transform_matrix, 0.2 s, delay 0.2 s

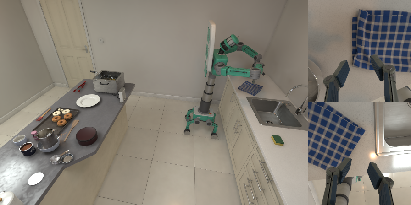R 468 -203 178, 7 -2 -100, -31 -95 0, 34. L 578 94 179, 18 -6 -98, -31 -95 0, 44. Base. Camera -424 -2171 1107, -15 80 -58, 98 19 1
right matrix: 0.949 -0.307 0.075 0.468 -0.306 -0.952 -0.025 -0.203 0.078 0.000 -0.997 0.178; gripper: 0.034
left matrix: 0.934 -0.305 0.184 0.578 -0.299 -0.952 -0.058 0.094 0.193 -0.001 -0.981 0.179; gripper: 0.044
base: 0.000 0.000 0.000

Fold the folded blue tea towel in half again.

right matrix: 0.891 -0.453 0.035 0.511 -0.453 -0.891 -0.015 -0.198 0.038 -0.002 -0.999 0.125; gripper: 0.033
left matrix: 0.873 -0.450 0.188 0.645 -0.441 -0.893 -0.093 0.047 0.210 -0.002 -0.978 0.126; gripper: 0.042
